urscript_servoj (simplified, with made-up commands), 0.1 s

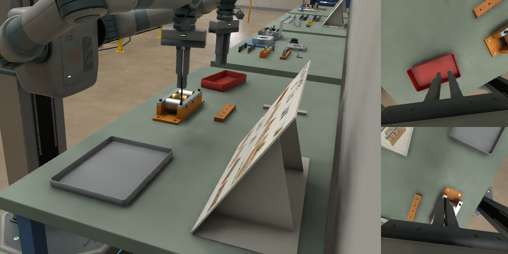R joints 117 24 -100 102 -65 86 -30, 551 -60 126, 0 1 -100, -96 -27 0, 4. L joints 106 59 -87 107 -77 104 -154, 543 362 107, -1 0 -100, -41 -91 1, 22. Torso joints 546. Base. Camera 986 -1111 467, -33 86 -39, 93 38 5
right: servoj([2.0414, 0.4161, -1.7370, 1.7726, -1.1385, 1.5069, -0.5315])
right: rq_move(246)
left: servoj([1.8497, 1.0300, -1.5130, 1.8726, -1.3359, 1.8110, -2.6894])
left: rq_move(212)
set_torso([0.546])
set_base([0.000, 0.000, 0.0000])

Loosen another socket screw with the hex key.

right: servoj([2.0451, 0.4092, -1.7514, 1.7745, -1.1427, 1.4987, -0.5591])
right: rq_move(255)
left: servoj([1.8520, 1.0282, -1.5122, 1.8687, -1.3342, 1.8138, -2.6909])
set_torso([0.544])
